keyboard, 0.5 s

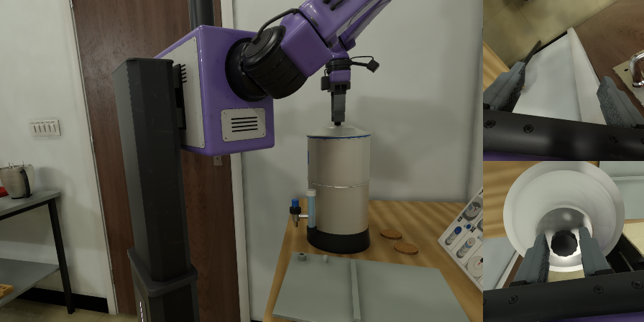R 273 29 792, -1 100 0, -19 0 -98, 40. L -62 86 1186, 0 100 0, -54 0 84, 94. Base. Camera 398, -1 17 98, 100 6 0

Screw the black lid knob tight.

R> q61
